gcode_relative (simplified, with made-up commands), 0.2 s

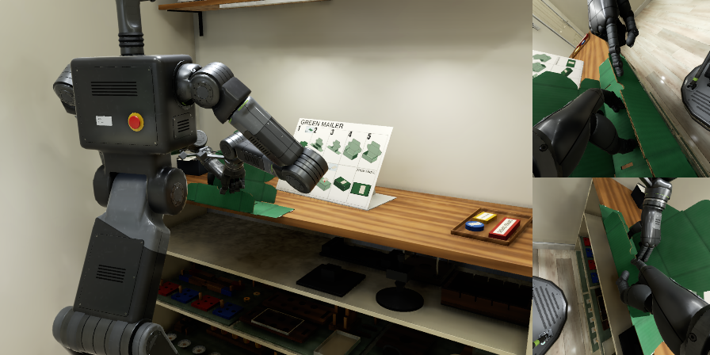R 281 -121 871, -7 -5 -100, 84 53 -9, 0, tips 37 83 87, 24 143 97, 5 40 63, -9 38 59, -21 38 54. L 429 -9 837, 7 -2 -100, 20 98 0, 62, tips 15 -7 125, 24 -84 125, 7 -85 125, -10 -40 66, -21 -39 60. Base. Camera -1172 -860 1367, 89 37 -25, 38 -92 -3

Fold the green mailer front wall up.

T1 G91 G1 X-19.8 Y6.5 Z-3.5 A1.1 B-1.8 C-0.8 S0.3
T1 M100 (index) 1.2 -2.0 2.4
T2 G91 G1 X0.0 Y0.0 Z0.0 A0.0 B0.0 C0.0 S71.9
